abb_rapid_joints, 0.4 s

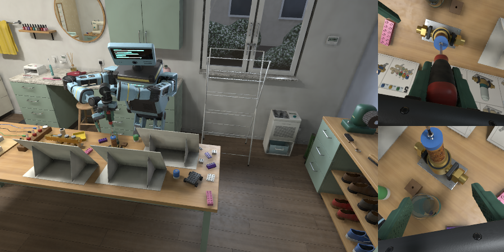R joints 117 47 -106 121 -107 45 -154, 478 -101 165, 33 47 -82, 82 -57 0, 89. L joints 120 4 -81 64 93 -102 -111, 548 -6 297, 0 -1 -100, -13 99 -1, 29. Torso joints 450. Base. Camera 1727 797 1057, -84 -18 -52, -23 97 3
T_ROB_R: MoveAbsJ [117.0,47.4,-106.1,120.9,-107.5,45.1,-154.4], vmax, fine, tool0;
T_ROB_R: g_MoveTo 89.1;
T_ROB_L: MoveAbsJ [119.5,3.8,-80.7,64.5,93.4,-102.0,-110.7], vmax, fine, tool0;
T_ROB_L: g_MoveTo 28.9;
Set_torso [449.6];
Set_base [0.0,0.0,0.0];

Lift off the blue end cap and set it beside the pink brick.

T_ROB_R: MoveAbsJ [117.7,47.5,-105.8,121.1,-107.0,45.5,-154.5], vmax, fine, tool0;
T_ROB_L: MoveAbsJ [120.9,3.6,-82.0,64.4,94.5,-101.7,-73.5], vmax, fine, tool0;
T_ROB_L: g_MoveTo 0.0;
Set_torso [446.4];
Set_base [0.0,0.1,0.0];
